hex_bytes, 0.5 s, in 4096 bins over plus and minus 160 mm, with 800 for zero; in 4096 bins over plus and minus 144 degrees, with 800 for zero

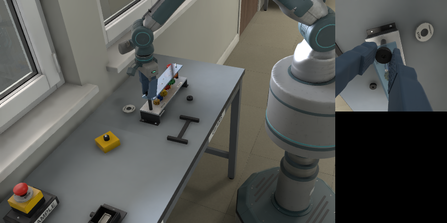R -135 727 1073, -5 100 7, -54 -9 83, 25. Base. Camera 858, -5 61 79, 100 8 0

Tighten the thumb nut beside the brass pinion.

7E77FC8017FD7F28729C3800800800
